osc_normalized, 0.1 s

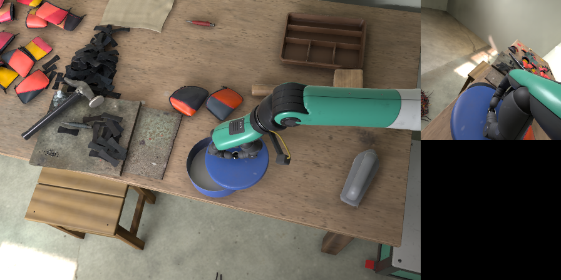R 766 149 120, -1 0 -100, 99 16 -1, 4, tips 24 40 134, 27 71 136, 8 56 80. Camera 619 507 1105, 20 -36 -91, -96 -26 -11

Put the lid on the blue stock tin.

[0.094, 0.018, -0.016, 0.000, 0.000, 0.000, 1.00, 0.000, 0.000, 0.000, 0.000, 0.000, 0.000, 0.000, 0.000, 0.000]
